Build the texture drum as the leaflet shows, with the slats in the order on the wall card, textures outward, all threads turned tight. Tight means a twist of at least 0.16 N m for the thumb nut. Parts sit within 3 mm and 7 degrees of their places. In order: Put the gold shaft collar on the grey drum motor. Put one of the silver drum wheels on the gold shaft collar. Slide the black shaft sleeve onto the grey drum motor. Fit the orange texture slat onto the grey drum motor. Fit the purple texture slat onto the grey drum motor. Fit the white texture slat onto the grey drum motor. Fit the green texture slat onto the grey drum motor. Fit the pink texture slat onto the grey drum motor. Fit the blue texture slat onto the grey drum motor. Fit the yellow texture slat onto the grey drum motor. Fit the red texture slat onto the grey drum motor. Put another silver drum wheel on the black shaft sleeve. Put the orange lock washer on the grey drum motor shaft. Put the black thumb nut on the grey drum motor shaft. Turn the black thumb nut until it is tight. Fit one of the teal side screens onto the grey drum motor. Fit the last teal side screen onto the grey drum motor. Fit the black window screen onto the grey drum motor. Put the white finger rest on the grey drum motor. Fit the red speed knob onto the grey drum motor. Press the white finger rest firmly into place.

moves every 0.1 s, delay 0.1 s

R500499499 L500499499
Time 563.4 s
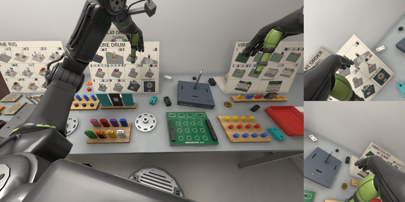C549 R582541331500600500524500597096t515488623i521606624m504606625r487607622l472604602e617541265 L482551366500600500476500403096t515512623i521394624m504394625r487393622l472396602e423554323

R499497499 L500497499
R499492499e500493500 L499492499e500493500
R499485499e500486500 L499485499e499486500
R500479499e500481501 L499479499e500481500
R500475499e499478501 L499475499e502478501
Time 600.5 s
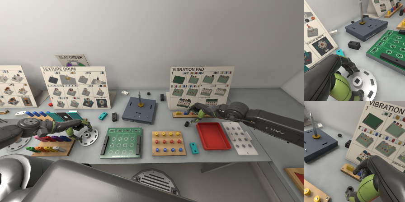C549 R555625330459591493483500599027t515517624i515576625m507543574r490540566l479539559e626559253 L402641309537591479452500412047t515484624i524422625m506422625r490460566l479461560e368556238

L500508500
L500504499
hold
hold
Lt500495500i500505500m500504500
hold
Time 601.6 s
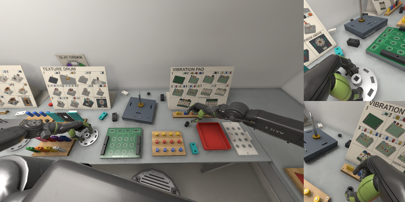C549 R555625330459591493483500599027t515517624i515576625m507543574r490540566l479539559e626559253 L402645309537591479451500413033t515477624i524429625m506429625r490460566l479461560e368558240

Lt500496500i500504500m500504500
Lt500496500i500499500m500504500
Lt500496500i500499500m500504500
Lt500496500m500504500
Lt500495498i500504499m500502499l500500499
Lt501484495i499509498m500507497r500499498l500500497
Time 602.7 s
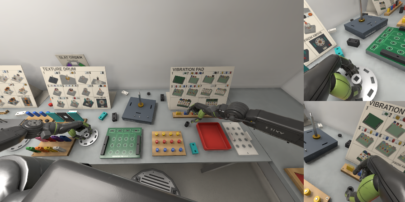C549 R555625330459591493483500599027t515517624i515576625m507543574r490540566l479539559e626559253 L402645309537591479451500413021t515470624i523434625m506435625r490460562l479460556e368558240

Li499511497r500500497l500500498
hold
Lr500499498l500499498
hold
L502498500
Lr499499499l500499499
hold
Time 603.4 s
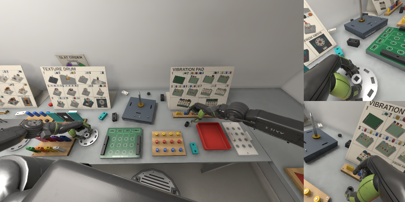C549 R555625330459591493483500599027t515517624i515576625m507543574r490540566l479539559e626559253 L402645310537591479451500413020t515470624i524434625m507435625r491459558l479459552e368558240

hold
L501489499r500499499
L501480499
L501475499
L501473499t503477492m499512495r500499499
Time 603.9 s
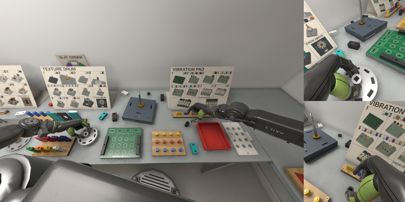C549 R555625330459591492483500599027t515517624i515576625m507543574r490540566l479539559e626559253 L402640309537591479451500413020t515470624i524434625m507435625r490458556l478458551e368556238

L503473501t504474490i498513496m499514494
L507474504t504471488i498515495m499515493
L510476506500501500500t505469487m499516493
L512477509
L516479512500502500500
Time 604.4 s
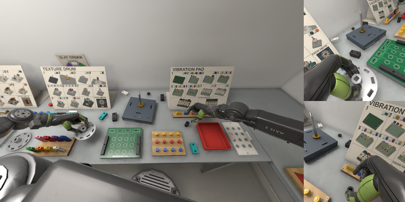C549 R555625330459591493483500599027t515517624i515576625m507543574r490540566l479539559e626559253 L405627312536591479450500413020t515469624i525434625m506435625r490457556l478458551e369552235

L521479514500503500500
L527480517500503500500
L530481519500502500500
L531480521500502500500
L530479521500503499500
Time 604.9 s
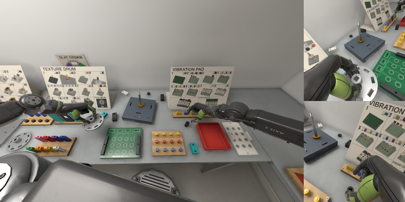C549 R555625330459591492483500599027t515517624i515576625m507543574r490540566l479539559e626559253 L418617321535591477446499416020t516469624i525434625m506435625r490457556l478458551e368550243

L529479522501503499500
L528479521501503500500
L529480520500503500500
L530480521500502500500t504470487i497516495
L530481520501502500500
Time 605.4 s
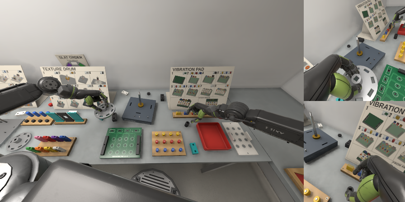C549 R555625330459591492483500599027t515517624i515576625m507543574r490540566l479539559e625559253 L434607333534591475442500419020t516469624i525434625m506435625r490457556l478458551e368551259

L530482520501503500500
L530483520
L530484521500502499500
L529488520
L528491519501501500500
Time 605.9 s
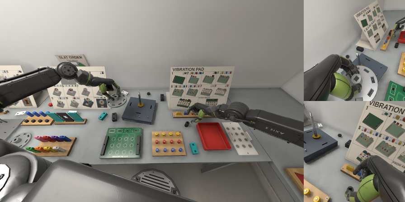C549 R555625329459591492483500599027t515517624i515576625m507543574r490540566l479539559e625559252 L450598345534590474438500421020t516469624i525434625m506435625r490457556l478458551e373552276

L528494518501501500500e515498530
L528496517e516497529
L527497518e518498528
L527498518
L528499517
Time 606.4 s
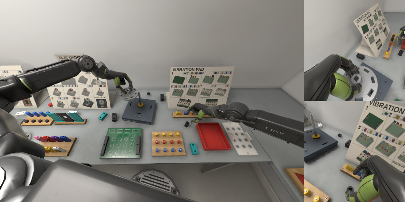C549 R555626329459591492483500599027t515517624i515576625m507543574r490540566l479539559e625560252 L465597356533590473437500422020t516469624i525434625m506435625r490457556l478458551e381552292

L527500516
L521500512
L514500508
L508502504
L504505502
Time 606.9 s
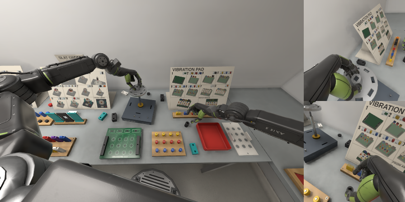C549 R554626329459591492483500599027t515517624i515576625m507543574r490540566l479539559e625559252 L476598363533590473437500422020t516469624i525434625m506435625r490457556l478458551e390553303

R500499499 L501504500
hold
hold
Lt504471488i497517494
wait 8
L500498499500501501500
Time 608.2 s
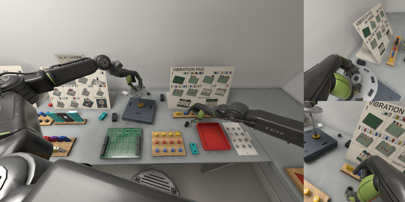C549 R555626329459591492483500599027t515517624i515576625m507543574r490540566l479539559e625559252 L476600364534590474437501422020t516469624i524434625m506435625r490457556l478458551e391554304

hold
hold
hold
L501498499501500500500
hold
hold
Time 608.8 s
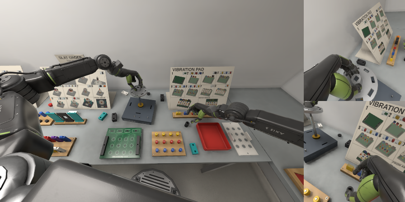C549 R555626329459591492483500599027t515517624i515576625m507543574r490540566l479539559e625559252 L477600364532591474437501423020t516469624i524434625m506435625r490457556l478458551e392553304

hold
hold
hold
hold
L500498499501500500500
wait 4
L500498499500501501500
hold
L500498499501500500500
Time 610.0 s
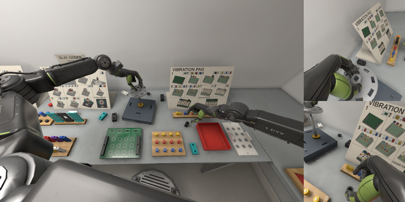C549 R555626329459591492483500599027t515517624i515576625m507543574r490540566l479539559e625559252 L476600364532591475436501423020t516469624i524434625m506435625r490457556l478458551e392553304

hold
hold
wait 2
L501498498
L501498498501501500500
hold
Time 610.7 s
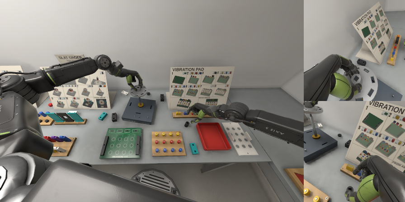C549 R555626329459591492483500599027t515517624i515576625m507543574r490540566l479539559e625559252 L477600364532592475436501423020t516469624i524434625m506435625r490457556l478458551e392553304

L499498499
hold
hold
hold
L501498499500500501500
hold
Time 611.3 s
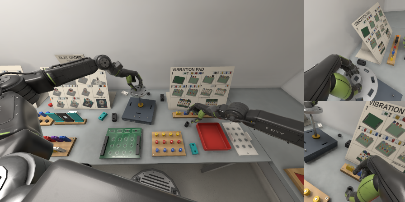C549 R555626329459591492483500599027t515517624i515576625m507543574r490540566l479539559e625559252 L476600364531592476436502424020t516469624i524434625m506435625r490457556l478458551e392554304

L501498499501500500500i496518493m500516492
hold
L500498498
hold
L500498499
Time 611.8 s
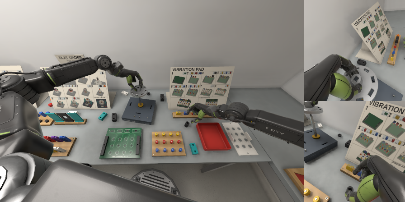C549 R555626329459591492483500599027t515517624i515576625m507543574r490540566l479539559e625559252 L477600364531592476436502424020t516469624i523434625m506435625r490457556l478458551e392553304

hold
L500498499501501501500
hold
Lt503471488i499517494
hold
hold
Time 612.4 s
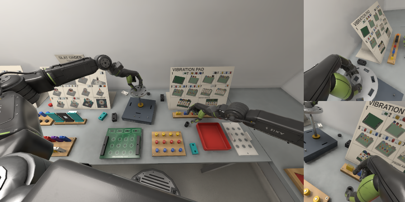C549 R555626329459591492483500599027t515517624i515576625m507543574r490540566l479539559e625559252 L477600364530593477435502424020t516469624i523434625m506435625r490457556l478458551e392553304

hold
L500499499
L500501499
L500504499
L500506499
L500507498
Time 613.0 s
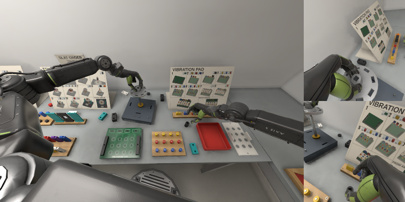C549 R555626329459591492483500599027t515517624i515576625m507543574r490540566l479539559e625559252 L477601364530593477435502424020t516469624i524434625m506435625r490457556l478458551e392554304

L500507498
L501506499e502499502
L501506499
L501506499
L500506498
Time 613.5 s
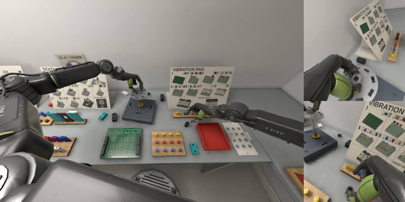C549 R555626329459591493483500599027t515517624i515576625m507543574r490540566l479539559e625560252 L477606364530593477435502424020t516469624i524434625m506435625r490457556l478458551e392555304

L500505498
L499506498
L499506499
hold
L500499498
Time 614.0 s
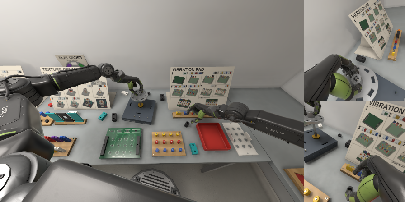C549 R555626329459591492483500599027t515517624i515576625m507543574r490540566l479539559e625560252 L477611364530592477435502424020t516469624i524434625m506435625r490457556l478458551e392556304

hold
hold
L499505499
L499512499
L499516499
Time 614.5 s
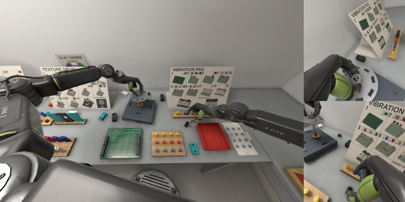C549 R555626329459591492483500599027t515517624i515576625m507543574r490540566l479539559e625560252 L476612364530593477435502424020t516469624i524434625m506435625r490457556l478458551e392557304

L499517499
L499517500
L500516500
L500517499501499500500
L500517499
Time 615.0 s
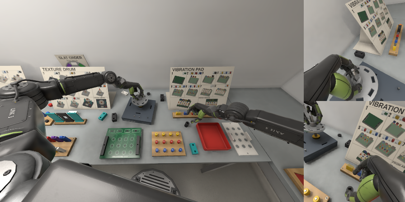C549 R555626329459591493483500599027t515517624i515576625m507543574r490540566l479539559e625560252 L476622364530592476435502424020t516469624i524434625m506435625r490457556l478458551e393561305

L500516499
L500514498t502472488i497517494e504504503
L500510498
L500505499
L499503499
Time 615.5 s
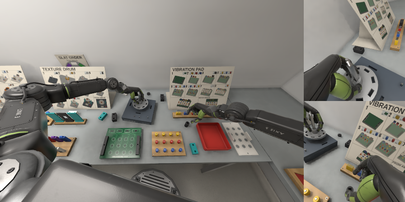C549 R555626329459591492483500599027t515517624i515576625m507543574r490540566l479539559e625559252 L477631364530593478435502424020t516469624i524434625m506435625r490457556l478458551e395564305

L499502499
L499503499
L499503499
L500501499
L499501499
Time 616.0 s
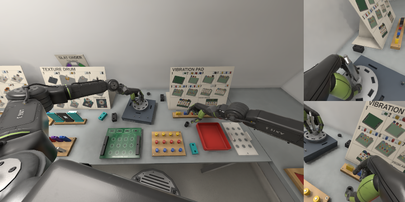C549 R555626329459591493483500599027t515517624i515576625m507543574r490540566l479539559e625559252 L476633364530593478436503424020t516470624i524434625m506435625r490457556l478458551e395565306

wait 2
Lt501485496i499509498m500508497
Lt500499500i500500501m500501500
Lt500502500i500498500m500498500
Lt500504500i500496500m500495500
L500501498t499512500i500490499m500489500r500501502l500501501
Li500489500m500488501r500503503l500500503
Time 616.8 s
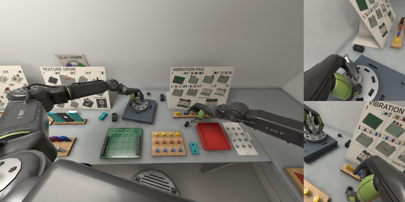C549 R555626329459591492483500599027t515517624i515576625m507543574r490540566l479539559e625559252 L476633364530593478436503424025t516472624i524431625m507433625r490457556l478458551e395565306

Lt499507500i500495500m499489501r500502506l500501503
Lm499492501r500501504l501503504
Li500502500m499494501l501502505
Lr500500502
Lm500497501r500500502
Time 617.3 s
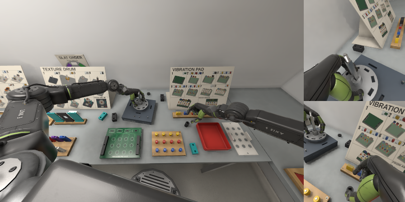C549 R555626329459591493483500599027t515517624i515576625m507543574r490540566l479539559e625559252 L476633364530593478436503424045t515483624i524423625m506421625r490460561l479461556e395565306

Lr500500502l500500502
Lm500498501r500500502
L498498501m500499501r500500502
R500500499 L493494505r500500502
R500501499 L489491507m500501501
R500502498 L486488506500499500500m500504500
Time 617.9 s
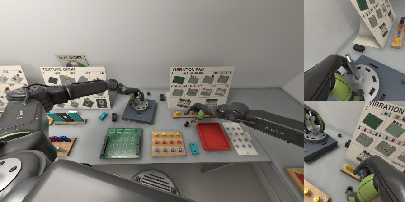C549 R555626329459591493483500599027t515517624i515576625m507543574r490540566l479539559e625560252 L475632365530593478435502424046t515483624i524424625m506419626r490460565l479461560e395565306

R500502498 L483487501500498500500
R500501498 L481485497500498500500m500503499
R500502498 L477482493499497500500
R500502498 L470478491499496500500
R500503499 L466475489500495501500
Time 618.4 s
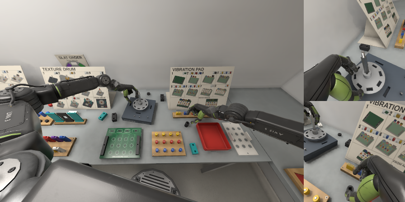C549 R555627329459591493483500599027t515517624i515576625m507543574r490540566l479539559e625560252 L465625366531593478438502421044t515483624i524424625m506424625r490460566l479461560e389562300

R500503499 L464473489500495501500
R500503499 L464475488499496500500
R500503499 L465476488499495500500
R501503499 L465478487499495500500
R501503499 L465482485499495501500
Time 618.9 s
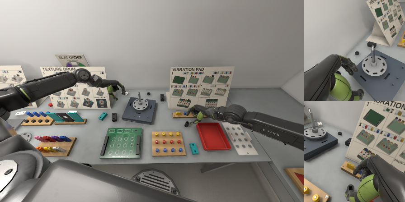C549 R555629329459591492483500599027t515517624i515576625m507543574r490540566l479539559e625561253 L446612360532593481446501416044t515483624i524424625m506424625r490460566l479461560e378556285

R501504499 L464484481500494501500
R501504499 L463486478500493500500
R501504498 L463489476499493500500
R501505499 L464491476499493500500e491496463
R501506499 L464493475500493500500e492498462
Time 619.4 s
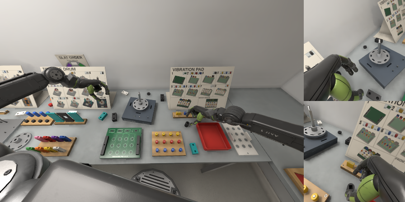C549 R555632329459591493483500599027t515517624i515576625m507543574r490540566l479539559e625562253 L425604350534593484457500410044t515483624i524424625m506424625r490460566l479461560e370551267

R501505499 L464496474500493500500e494499461
R502503499 L466497474500493500500
R502504499 L466498473499492500500
R501504500 L466497473499492500500
R501503500 L466497474500493500500
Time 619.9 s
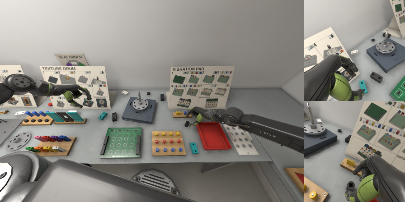C549 R556634329459591492483500599027t515517624i515576625m507543574r490540566l479539559e625563253 L406602336536593489470500404044t515483624i524424625m506424625r490460566l479461560e368549245

R501503499 L465498474500493500500
R501503498 L464499473500492500500
R501502499 L464498473500492500500e506503470
R502502499 L464497473500493500500e507504472
R501502499 L465498473500493501500e507502476
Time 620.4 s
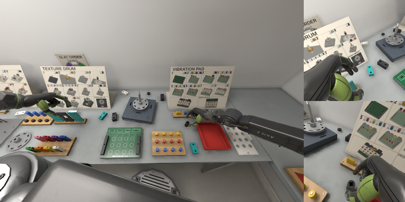C549 R556636329459591492483501599027t515517624i515576625m507543574r490540566l479539559e624564254 L386602323537593495485500401044t515483624i524424625m506424625r490460566l479461560e370549227

R501502499 L466498473499492501500e508502477
R501500500 L469497476499493500500e507501481
R501501499 L473498479500494500500
R501500500 L479498485500495500500
R501502500 L487499490
